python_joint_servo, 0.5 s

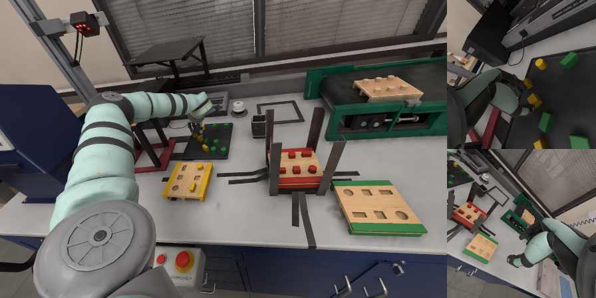R joints 118 53 -46 93 131 -120 81, 492 -56 422, 0 0 -100, 86 50 0, 26, tips 13 13 104, 13 66 105, 5 36 62. L joints 84 92 -98 75 -133 80 -100, 492 652 48, 0 0 -100, 0 -100 0, 32, tips 13 -17 104, 20 -62 106, 5 -62 105. Torso joints 174. Base. Head 46 33. Camera 170 66 498, 46 60 -66, 70 -70 -15
right.servo_j([2.055, 0.917, -0.810, 1.624, 2.287, -2.091, 1.417])
right.gripper.move(0.026)
right.move_thumb(0.013, 0.013, 0.104)
right.move_index(0.013, 0.066, 0.105)
right.move_middle(0.005, 0.036, 0.062)
left.servo_j([1.473, 1.604, -1.709, 1.317, -2.321, 1.404, -1.740])
left.gripper.move(0.032)
left.move_thumb(0.013, -0.017, 0.104)
left.move_index(0.020, -0.062, 0.106)
left.move_middle(0.005, -0.062, 0.105)
torso.move(0.174)
base.move(0.000, 0.000, 0.000)
head.move(0.796, 0.569)

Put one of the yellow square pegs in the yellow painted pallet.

right.servo_j([2.055, 0.916, -0.810, 1.622, 2.286, -2.091, 1.416])
right.move_thumb(0.013, 0.012, 0.104)
right.move_index(0.013, 0.067, 0.105)
right.move_middle(0.005, 0.037, 0.062)
left.servo_j([1.453, 1.580, -1.709, 1.299, -2.318, 1.394, -1.709])
left.gripper.move(0.021)
left.move_thumb(0.013, -0.022, 0.104)
left.move_index(0.020, -0.055, 0.105)
left.move_middle(0.005, -0.057, 0.105)
head.move(0.793, 0.569)
